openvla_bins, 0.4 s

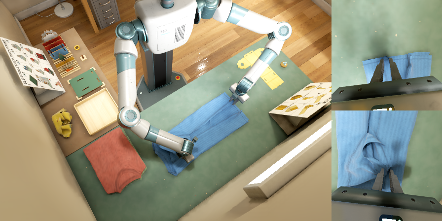R 104 284 1409, -1 35 94, 59 76 -28, 20. L 464 -61 1550, -1 35 94, 59 76 -28, 20. Base. Camera 1452, 1 -35 -94

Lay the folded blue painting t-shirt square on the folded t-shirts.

135 140 117 128 128 128 40 137 138 115 128 128 128 41 128 128 128
